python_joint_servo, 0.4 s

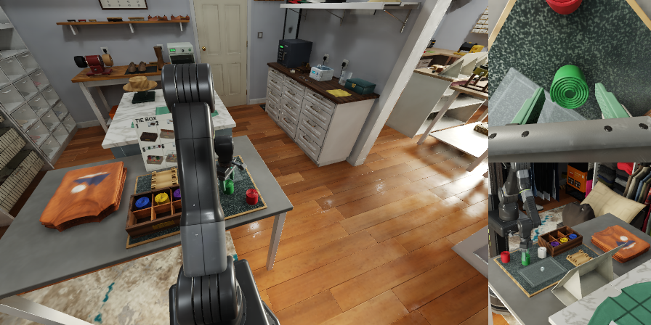R joints 12 46 90 0 43 -56, 529 -161 72, 1 0 -100, -70 71 0, 73. Torso joints 472. Base. Camera -88 -29 728, 72 -25 -65, -33 -94 0
arm.servo_j([0.201, 0.807, 1.570, 0.006, 0.758, -0.985])
arm.gripper.move(0.073)
torso.move(0.472)
base.move(0.000, 0.000, 0.000)

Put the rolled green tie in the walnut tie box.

arm.servo_j([0.202, 0.826, 1.573, 0.006, 0.736, -0.985])
